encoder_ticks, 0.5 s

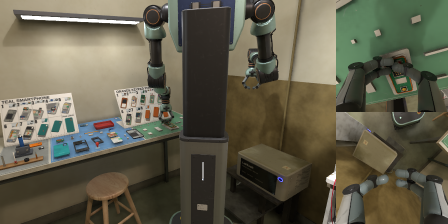R joints 16 16 97 17 -113 -76, 490 -322 265, 0 0 -100, 20 98 0, 13, tips 0 -15 130, 12 14 130, -12 15 131. L joints 9 4 64 4 -73 107, 447 271 23, 0 0 -100, 32 -95 0, 0, tips 0 9 130, 12 -5 130, -12 -8 131. Torso joints 941. Base. Camera -960 8 511, 95 17 -27, 17 -99 -3
2235,2229,3157,2238,757,1181,13,0,-15,130,12,14,130,-12,15,131,2154,2093,2777,2095,1216,3265,0,0,9,130,12,-5,130,-12,-8,131,941,0,0,2048

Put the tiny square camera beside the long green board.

2235,2229,3157,2238,757,1181,13,0,-15,130,12,15,131,-12,15,131,2156,2094,2765,2095,1224,3264,0,0,7,129,12,-5,130,-12,-6,129,941,0,0,2048
